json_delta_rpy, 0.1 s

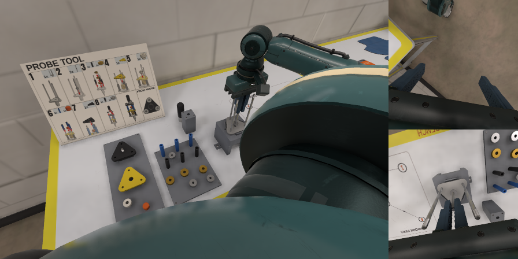R 292 -467 976, 0 0 -100, 34 94 0, 7. L 278 361 983, 0 -1 -100, -29 96 -1, 110. Base. Head -45 49. Camera 85 -55 1368, 47 -47 -75, -70 -71 0

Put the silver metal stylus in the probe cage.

{"right": {"position": {"x": -0.1, "y": 0.1, "z": -1.1}, "grip": 0.00}}
